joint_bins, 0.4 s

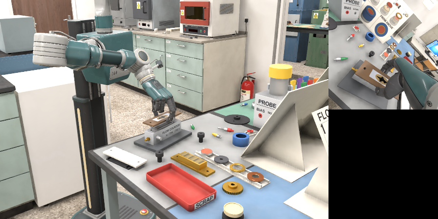R joints 115 55 -117 137 -124 75 -86, 444 -132 97, 0 0 -100, 100 -9 0, 47, tips 15 15 124, 24 77 126, 6 77 126, -9 41 57, -21 40 53. Torso joints 654. Base. Camera 1084 -1032 524, -54 77 -34, 82 57 -2

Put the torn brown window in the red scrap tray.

129 129 129 128 130 129 126 86 128 128 128 128 128 128 128 128 128 128 130 127 127 129 127 128 128 128 128
